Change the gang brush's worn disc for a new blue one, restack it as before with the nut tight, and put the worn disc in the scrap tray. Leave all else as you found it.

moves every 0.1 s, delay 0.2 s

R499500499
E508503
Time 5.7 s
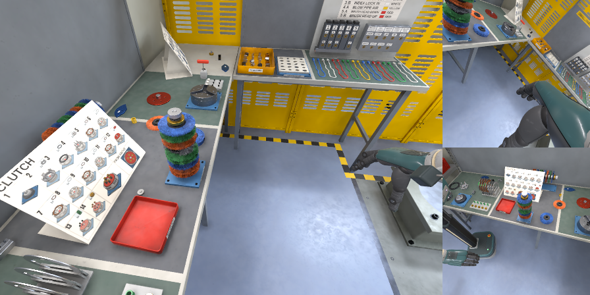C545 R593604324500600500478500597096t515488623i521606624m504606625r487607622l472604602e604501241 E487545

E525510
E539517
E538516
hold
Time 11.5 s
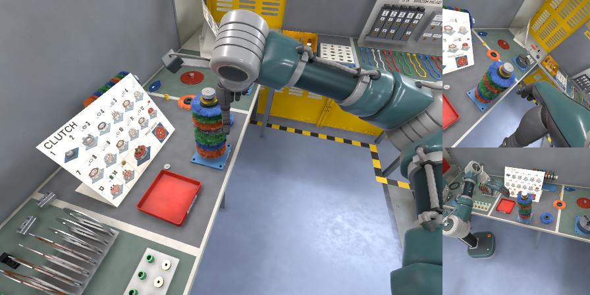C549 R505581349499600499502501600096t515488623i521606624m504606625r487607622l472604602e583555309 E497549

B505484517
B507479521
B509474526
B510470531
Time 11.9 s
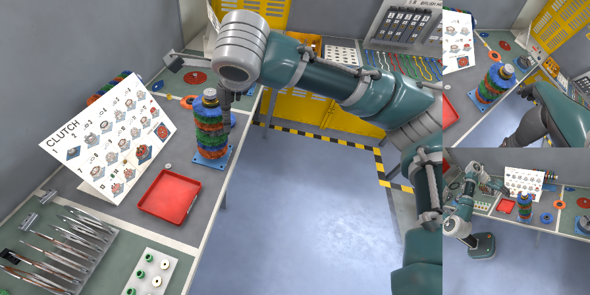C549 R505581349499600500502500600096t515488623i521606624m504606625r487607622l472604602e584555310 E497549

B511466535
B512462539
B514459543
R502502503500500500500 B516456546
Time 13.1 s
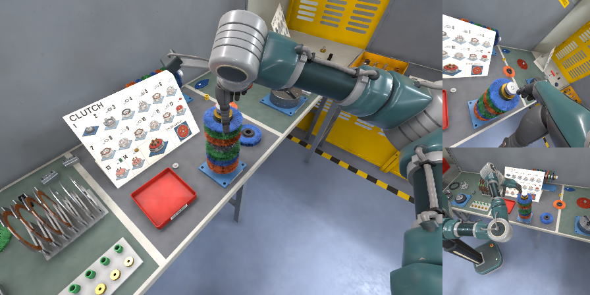C549 R504581349500600500502500600096t515488623i521606624m504606625r487607622l472604602e584555313 E497549

B518447554
B517449552
B517452551
B516454548
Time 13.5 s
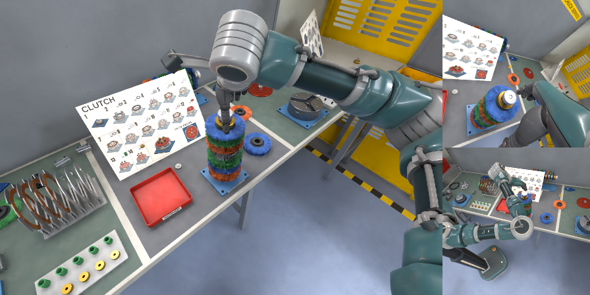C549 R504581349499600500502500600096t515488623i521606624m504606625r487607622l472604602e581555311 E497549

B515457545
B513460542
B512463538
B510467534
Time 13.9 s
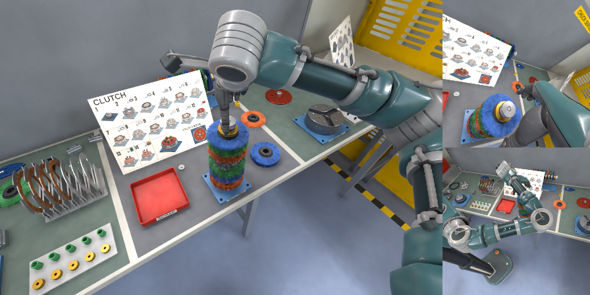C549 R504581349499600500502500600096t515488623i521606624m504606625r487607622l472604602e583555311 E497549

B509472529
B507477525
B506481520
B504486514
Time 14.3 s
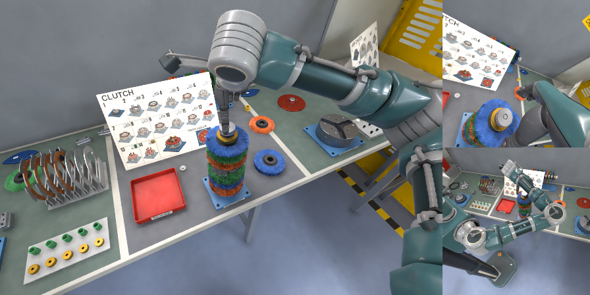C549 R504581348500600500502500600096t515488623i521606624m504606625r487607622l472604602e582555311 E497549

B503491508
B501496504
R498499498
hold
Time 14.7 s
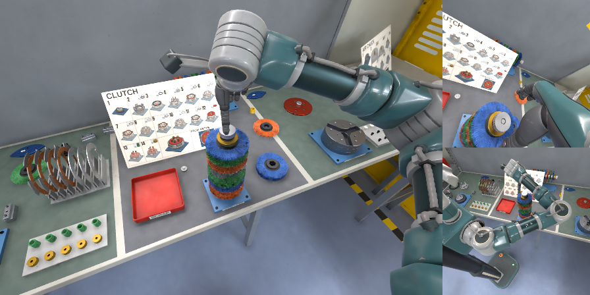C549 R504581349499600500502500600096t515488623i521606624m504606625r487607622l472604602e582555309 E497549

hold
hold
R501507499t500502501i500498501m500498500r500498500l500499501
R502513498t500507501i500493501m500492500r500492500l500495503
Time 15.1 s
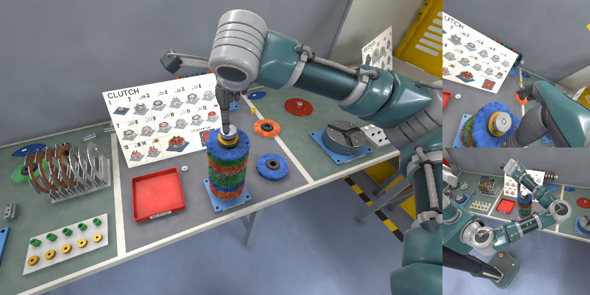C549 R504581349500600500502500600096t515488623i521606624m504606625r487607622l472604602e583555310 E497549

R503517497t500511501i500489501m500488500r500488500l500492504
R502518497t500513500i500487500m500488500r500488500l501492504
R501516498t500512500i500489500m500488500r500488500l501492503
R501514499t500512500i500489500m500488500r500488500l500492503
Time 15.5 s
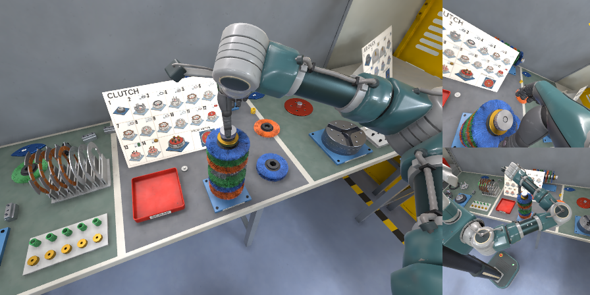C549 R506587348500600500502500600083t515498624i521595626m504596625r488596622l472598606e585559308 E497549

R500513498t500507500i500495500m500495500r500495500l500491502
R500512498t500505500i500496500m500495500r500495500l500493501
R499511499t500504500m500499500
R499509499t500513499i500494499m500496499r500498500
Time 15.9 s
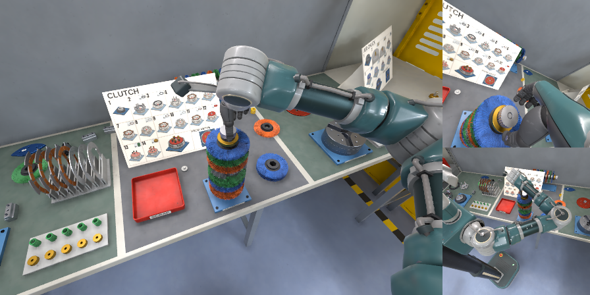C549 R506593348500600500502500600059t515510624i521584625m504585625r488584622l473586609e586562307 E497549

R499505499t500502500i500499500m500499500
Rt500497500m500499500
Rt500494500
Rt500502500i500497500m500497500r500497500l500498500
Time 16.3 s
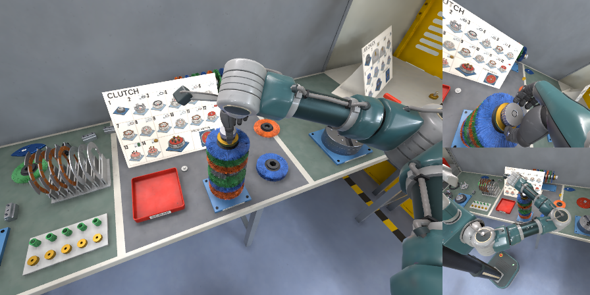C549 R507596348500600500502500600050t515516624i521580625m504582625r488582622l473584609e586563307 E497549

Rt500505500i500495500m500495500r500495500l500496500
Ri500495500m500495500r500495500l500496500
Rt500504500i500495500m500495500r500495500l500496500
Rt500499500i500495500m500495500r500495500l500496500
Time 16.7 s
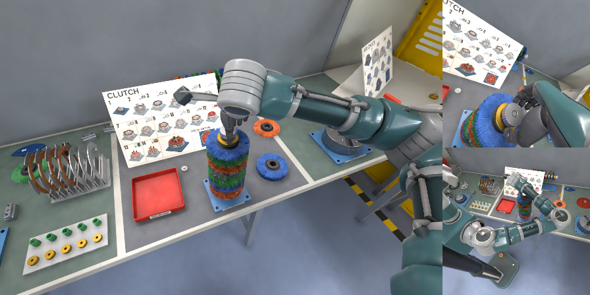C549 R507596348500600500502500600046t515516624i521578625m504578625r488578622l473581609e586563307 E497549

Ri500495500m500495500r500495500l500496500
Ri500499500m500495500r500495500l500496500
R498500498m500495500r500495500l500496500
Rm500495500r500495500l500495500
